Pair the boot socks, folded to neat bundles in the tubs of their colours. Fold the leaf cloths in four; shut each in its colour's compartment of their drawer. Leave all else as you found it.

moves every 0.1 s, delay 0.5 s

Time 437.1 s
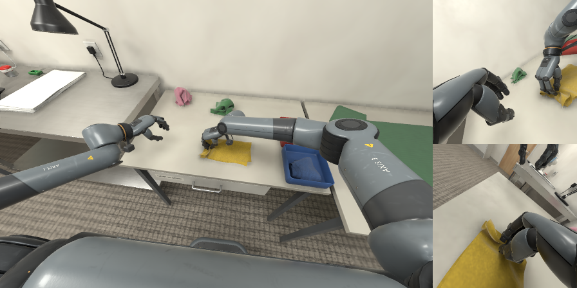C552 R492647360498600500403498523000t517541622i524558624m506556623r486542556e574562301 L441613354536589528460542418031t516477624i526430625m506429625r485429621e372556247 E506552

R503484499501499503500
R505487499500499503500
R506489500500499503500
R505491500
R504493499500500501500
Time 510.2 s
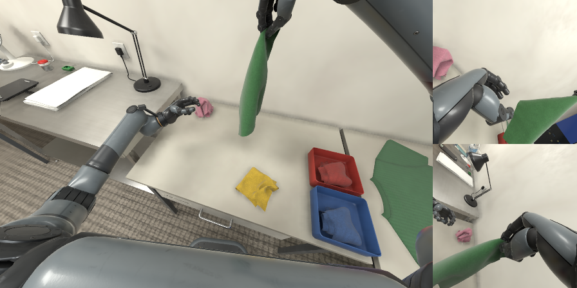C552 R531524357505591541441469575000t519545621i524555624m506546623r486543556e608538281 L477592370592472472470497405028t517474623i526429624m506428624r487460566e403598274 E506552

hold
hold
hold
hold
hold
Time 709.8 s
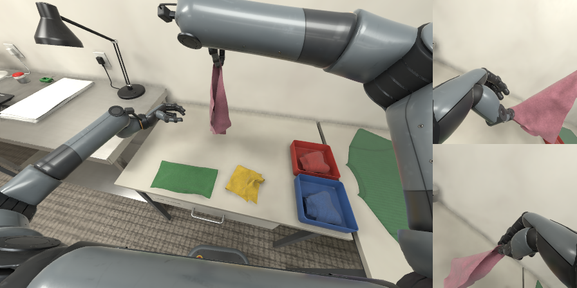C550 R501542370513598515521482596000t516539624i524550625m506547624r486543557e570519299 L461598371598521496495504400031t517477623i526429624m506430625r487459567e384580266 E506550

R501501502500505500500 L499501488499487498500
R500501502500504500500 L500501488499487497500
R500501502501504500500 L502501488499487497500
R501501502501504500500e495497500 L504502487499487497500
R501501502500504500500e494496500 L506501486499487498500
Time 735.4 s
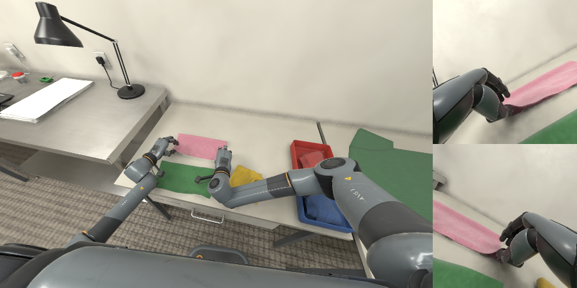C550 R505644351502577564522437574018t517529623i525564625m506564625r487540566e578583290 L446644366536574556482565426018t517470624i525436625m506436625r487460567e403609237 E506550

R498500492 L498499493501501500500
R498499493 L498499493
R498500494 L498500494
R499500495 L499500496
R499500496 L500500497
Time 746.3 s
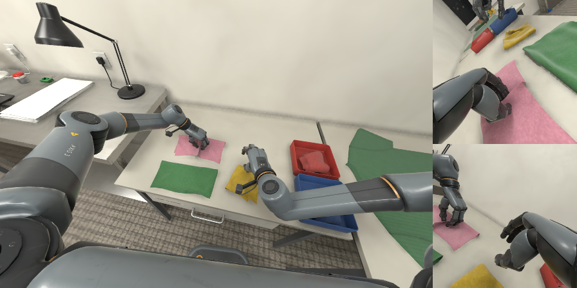C550 R530621331487585551506449586036t516520623i526573625m506573625r487540566e615555272 L477648370500600501402500519005t518460619i525438623m506439622r487460564e418560309 E506550

Lt500503502r500500499
L498505500500500500500t499509503i500496501m500497502r500500505
L498506500t499509502i500498501r500501506
Lt499509502m500498501r500500506
Lt499508502i500498502r500500504
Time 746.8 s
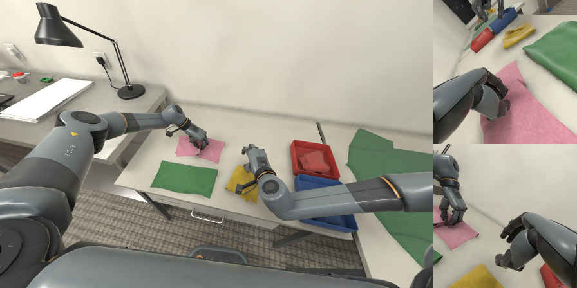C550 R530621331487585551506449586036t516520623i526573625m506573625r487540566e615555272 L477648370500600501402500519001t518457620i525439623m506441622r487459560e418560309 E506550

Lt500507502i500497501
Lt500507502m500498501
Li500496501m500499500
L498506500499500500500t500506501i500496501
Lt500502501i500499501m500501500
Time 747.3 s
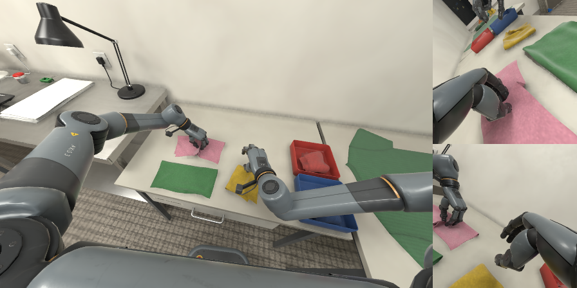C550 R530621331487585551506449586036t516520623i526573625m506573625r487540566e615555272 L477648370501600501402500519008t517465623i525440624m506440624r487460564e418561310 E506550

Lt501495499i500502500m500502500
L498506499500500501500t501488496i500506498m500505498r500500498
Lt502478492i499511496m500510496r500500497
Lt503475489i499512495m500511494
Li499511496m500509496r500500497
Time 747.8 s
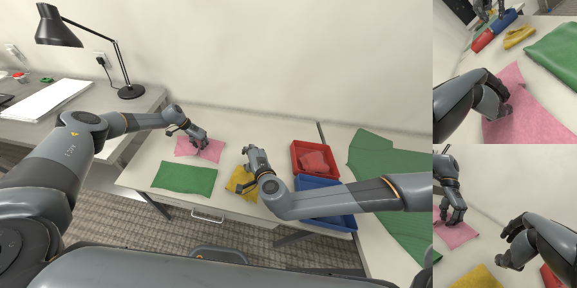C550 R530621331487585551506449586036t516520623i526573625m506573625r487540566e615555272 L477648370501600500402501519013t517468624i525439625m506438624r487460567e418561310 E506550

Lr500500497
Lt503480491r500500497
Lt503481492i499511496r500500497
Lr500500497
Lt503479491i499512496m500509496
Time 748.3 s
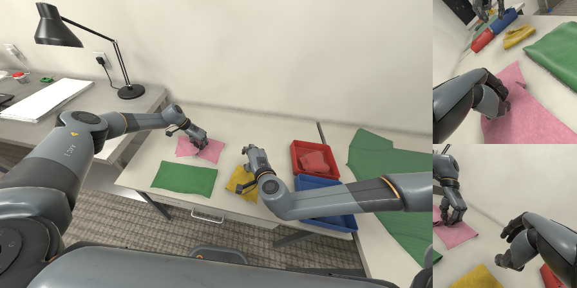C550 R530621331487585551506449586036t516520623i526573625m506573625r487540566e615555272 L477648370500600500402500519000t517459621i524442624m506444622r487460564e418561309 E506550

L499506500500500500500t503478490r500499498
Li499513495
Lm500510496r500499499
Lr500499499
Lr500499499
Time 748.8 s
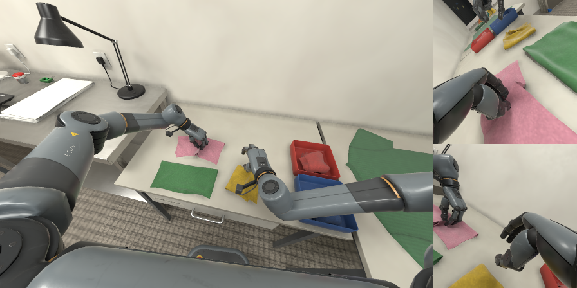C550 R530621331487585551506449586036t516520623i526573625m506573625r487540566e615555272 L477648370500600500402500519000t517459622i524442624m506444622r487460559e418561309 E506550

L498505500t504477490r500499499
hold
Li499513495m500510495
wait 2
L499499500i499514495
L499496499
L499491500t504477489
L499485500t504476489m500511495
L500482499
L500482499499499500500
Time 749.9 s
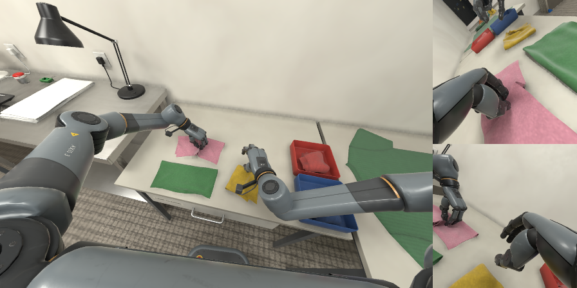C550 R530621331487585551506449586036t516520623i526573625m506573625r487540566e615555272 L477648370501600500402501519000t517459622i524442624m506444623r486458556e418561309 E506550

L500482500
L500483500
L500482499
L500482499
L500482500
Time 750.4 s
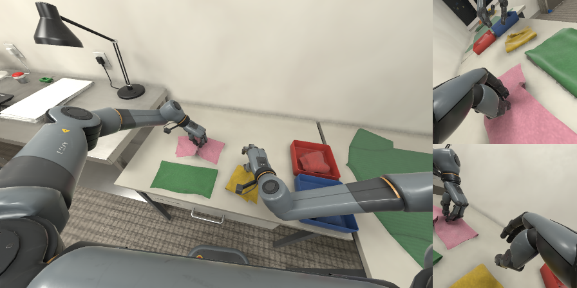C550 R530621331487585551506449586036t516520623i526573625m506573625r487540566e615555272 L476642370500600500402500519000t517459622i524443624m506444623r486458556e416556309 E506550

L500483500
L500483500
L500482499
L500482499
L500482500
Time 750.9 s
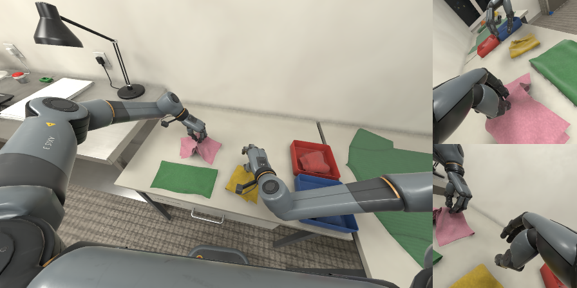C550 R530621331487585551506449586036t516520623i526573625m506573625r487540566e615555271 L476632369500600500402500518000t517459622i524443624m506445623r486458556e413550308 E506550

L500483500
L499483500
L500482499
L500482499
L500484500
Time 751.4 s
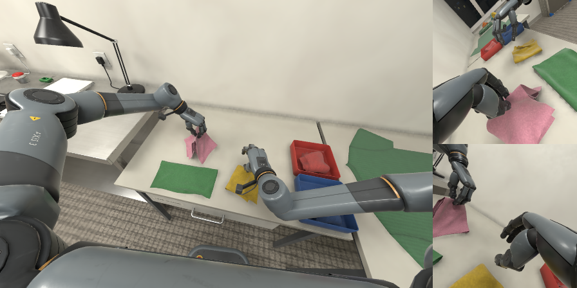C550 R530621331487585551506449586036t516520623i526573625m506573625r487540566e615555271 L476623369500600500402500518000t517459622i524443624m506445623r486458556e411545307 E506550

L500486500
L500490499
L500492499
L500496500
hold
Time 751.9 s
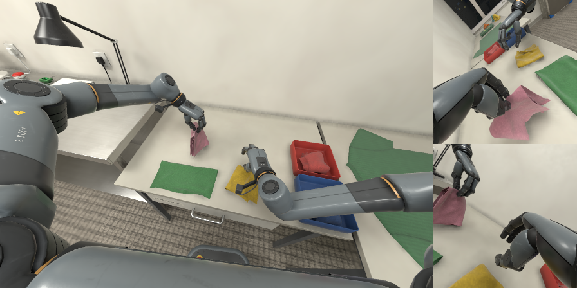C550 R530621331487585551506449586036t516520623i526573625m506573625r487540566e615555271 L476614369500600500402500518000t517459622i524443624m506445623r486458556e409540306 E506550

L500500500
hold
hold
hold
hold
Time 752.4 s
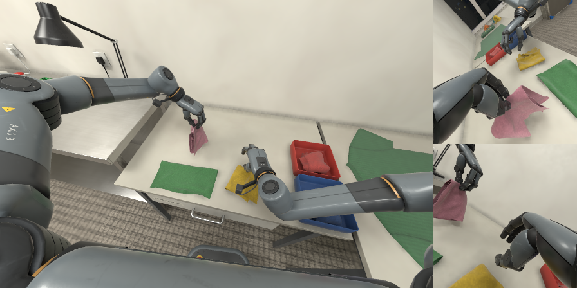C550 R530621331487585551506449586036t516520623i526573625m506573625r487540566e615555271 L476608369500600500402500518000t517459622i524443624m506445623r486458556e409538306 E506550

hold
hold
hold
hold
hold
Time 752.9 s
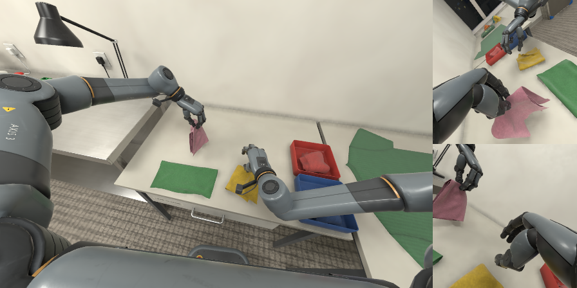C550 R530621331487585551506449586036t516520623i526573625m506573625r487540566e615555271 L476608369500600499402500518000t517459622i524443624m506445623r486458556e409538306 E506550

hold
hold
hold
hold
hold
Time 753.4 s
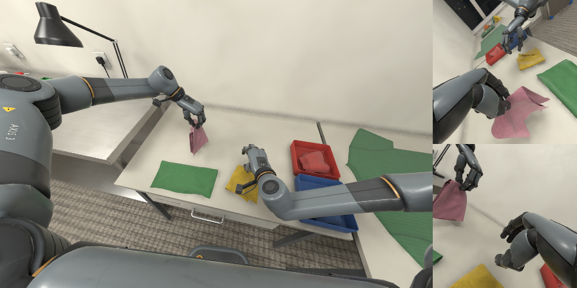C550 R530621331487585551506449586036t516520623i526573625m506573625r487540566e615555271 L476608369500600499402500518000t517459622i524443624m506445623r486458556e409538306 E506550

hold
hold
hold
hold
hold
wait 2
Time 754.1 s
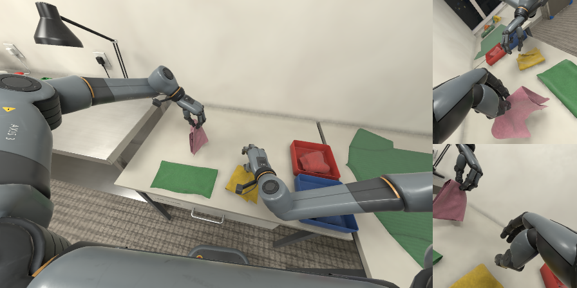C550 R530621331487585551506449586036t516520623i526573625m506573625r487540566e615555271 L476608369500600499402500518000t517459622i524443624m506445623r486458556e409538306 E506550

hold
hold
hold
hold
hold
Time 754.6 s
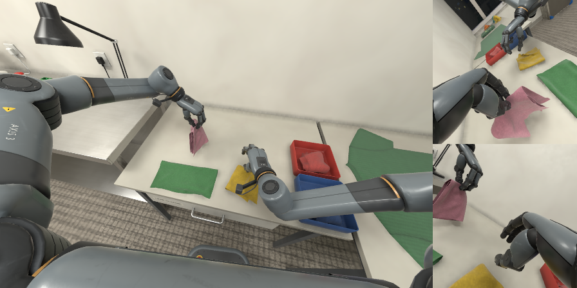C550 R530621331487585551506449586036t516520623i526573625m506573625r487540566e615555271 L476608369500600499402500518000t517459622i524443624m506445623r486458556e409538306 E506550

hold
hold
hold
hold
hold
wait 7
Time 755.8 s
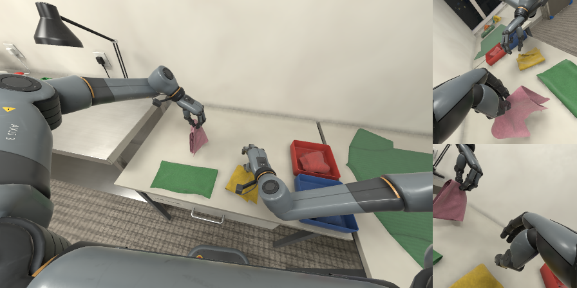C550 R530621331487585551506449586036t516520623i526573625m506573625r487540566e615555271 L476608369500600499402500518000t517459622i524443624m506445623r486458556e409538306 E506550

hold
hold
hold
hold
hold
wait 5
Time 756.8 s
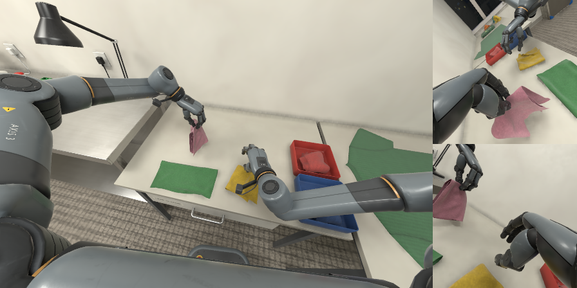C550 R530621331487585551506449586036t516520623i526573625m506573625r487540566e615555271 L476608369500600499402500518000t517459622i524443624m506445623r486458556e409538306 E506550

hold
hold
hold
hold
hold
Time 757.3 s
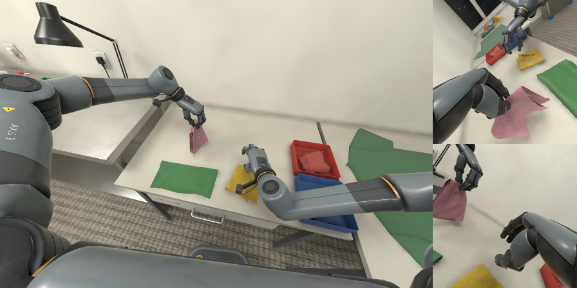C550 R530621331487585551506449586036t516520623i526573625m506573625r487540566e615555271 L476608369500600499402500518000t517459622i524443624m506445623r486458556e409538306 E506550

hold
hold
hold
hold
hold
hold
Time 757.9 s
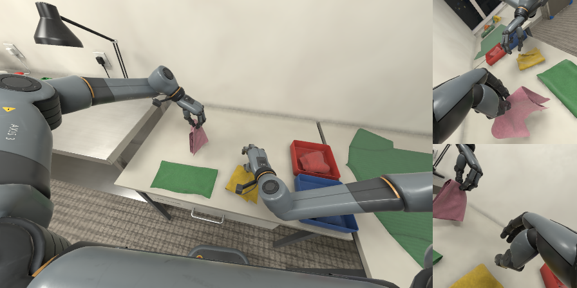C550 R530621331487585551506449586036t516520623i526573625m506573625r487540566e615555271 L476608369500600499402500518000t517459622i524443624m506445623r486458556e409538306 E506550

hold
hold
hold
hold
hold
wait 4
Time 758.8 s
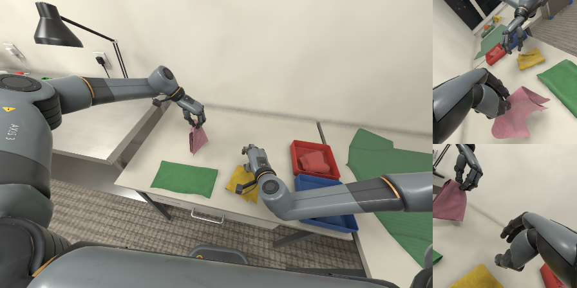C550 R530621331487585551506449586036t516520623i526573625m506573625r487540566e615555271 L476608369500600499402500518000t517459622i524443624m506445623r486458556e409538306 E506550

hold
hold
hold
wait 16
Li499514495
hold
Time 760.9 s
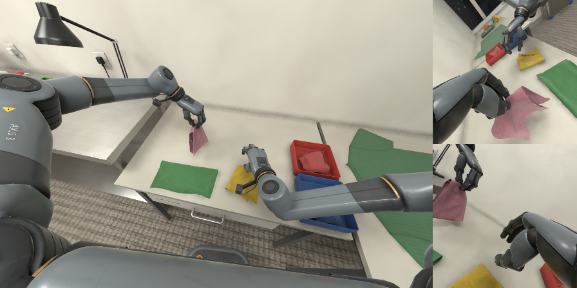C550 R530621331487585551506449586036t516520623i526573625m506573625r487540566e615555271 L476608369500600499402500518000t516459622i524443624m506445623r486458556e409538306 E506550

Lt504475489
Li499514494
Lm500511494
Lt504474488m500512494
hold
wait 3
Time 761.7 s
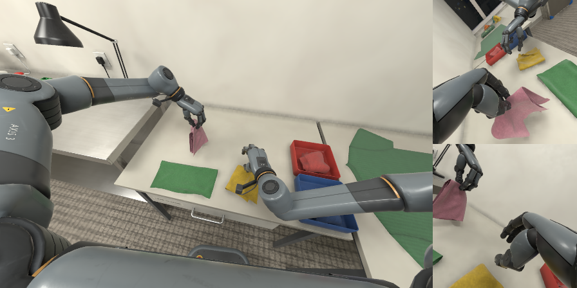C550 R530621331487585551506449586036t516520623i526573625m506573625r487540566e615555271 L476608369500600499402500518000t516460623i524444625m506445623r486458556e409538306 E506550

hold
hold
hold
hold
hold
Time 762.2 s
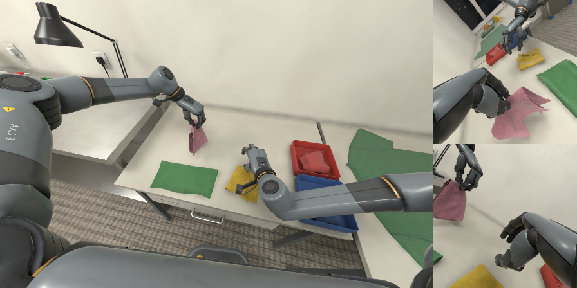C550 R530621331487585551506449586036t516520623i526573625m506573625r487540566e615555271 L476608369500600499402500518000t516460623i524444625m506445624r486458556e409538306 E506550

hold
L498497499500498500500
L496494498500495500500
L493491498501493500500
L492489497500491500500
L491488497500490500500
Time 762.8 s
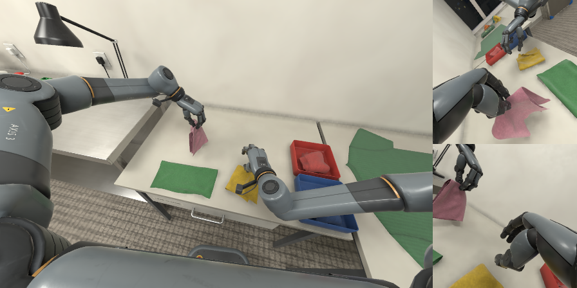C550 R530621331487585551506449586036t516520623i526573625m506573625r487540566e615555271 L476608369500600499402500518000t516460623i524444625m506445624r486458556e409538306 E506550

L491488498500491500500
L492489498500492500500
L494491498500492500500
L495493498500494500500
L496495498500496500500
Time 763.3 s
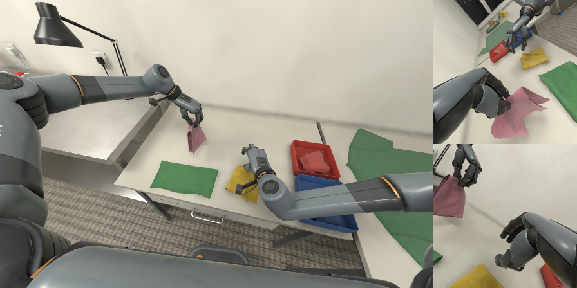C550 R530621331487585551506449586036t516520623i526573625m506573625r487540566e615555271 L474605368500600500400500508000t516460623i524444625m506445624r486458556e405535303 E506550

L498497499
L499499500500499500500
hold
hold
hold
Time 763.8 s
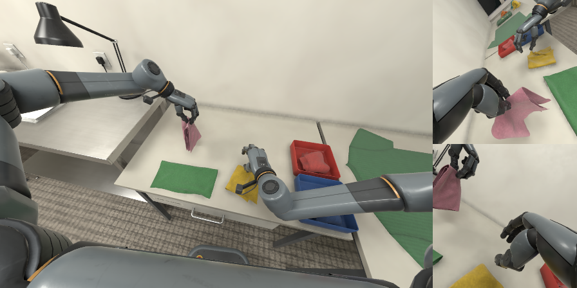C550 R530621331487585551506449586036t516520623i526573625m506573625r487540566e615555271 L470600367500600500400500493000t516460623i524444625m506445624r486458556e399531298 E506550

B499500497
B496500488
B491500475
L502499499 B486500462
R502499498 L503498498 B483501452
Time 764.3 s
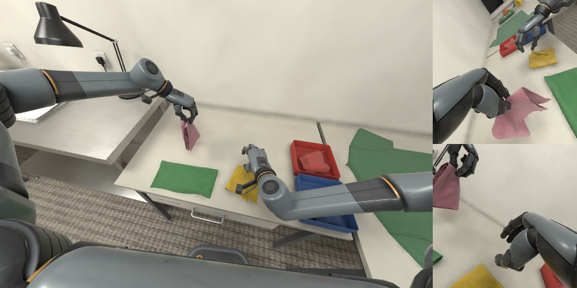C550 R530621331487585551506449586036t516520623i526573625m506573625r487540566e615555271 L469599367500600500400500491000t516460623i524444625m506445624r486458556e398530297 E506550

R502499498 B479501442
L501499499 B476501435
L501499499 B474502431
B473502426
B473502424
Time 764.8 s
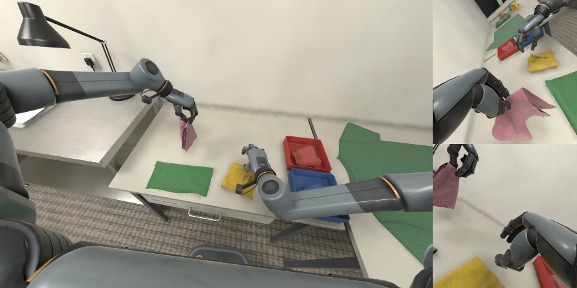C550 R530621330487585551506450586036t516520623i526573625m506573625r487540566e615555271 L469600367500600500400500491000t516460623i524444625m506445624r486458556e399530296 E506550

R501500499 B473502427
B474502430
B477502436
B480501444
R499500501 B483501452
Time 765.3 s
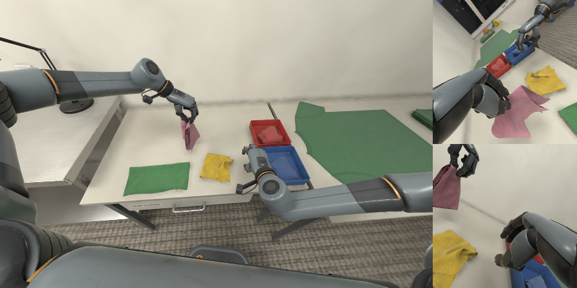C550 R530621331487585551506449586036t516520623i526573625m506573625r487540566e615555271 L470599367500600500400500491000t516459623i524444625m506445624r486458556e399530297 E506550

L498501501 B486501462
R498500501 B491501473
B496500487
L498501501 B497500501
B494500515
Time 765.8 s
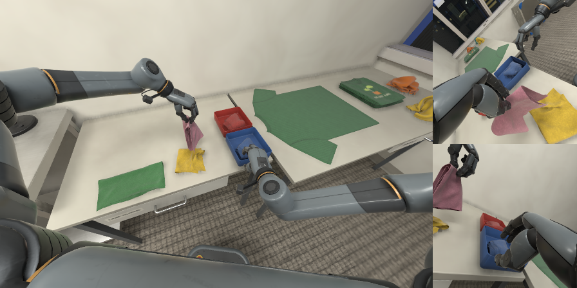C550 R530621331487585551506449586036t516520623i526573625m506573625r487540566e615555271 L470599367500600500400500491000t516459623i524444625m506445624r486458556e399530298 E506550

B488500531
R498498498 L498498497 B481500546
B476499558
L498498497 B472499569
R499500499500499500500 L498499499 B469498577
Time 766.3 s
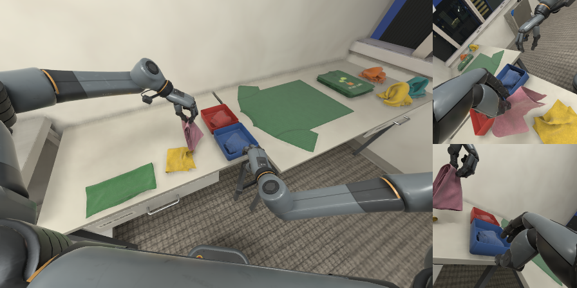C550 R530621331487585551506449586036t516520623i526573625m506573625r487540566e615555271 L469599367500600500400500491000t516459623i524444625m506445624r486458556e398530297 E506550

R499500500 B468498581
B468497581
B469497576
L501500499500499500500 B471498570
B475498559
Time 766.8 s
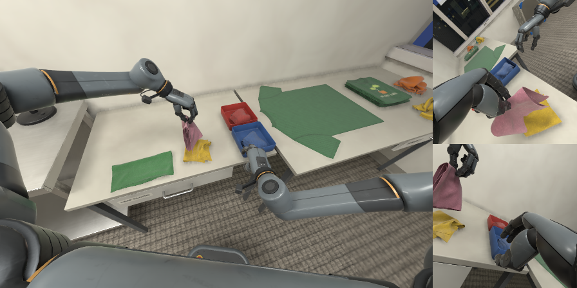C550 R529621331487585551506449586036t516520623i526573625m506573625r487540566e615556272 L469599367500600500400500491000t516459623i524444625m506445624r486458556e398530297 E506550

R502501501 L502500501 B480498548
R502501501 Le502496501 B486499534
L502501502 B492499517
R502501501 L503501502
R503501501 L503501502500501501500
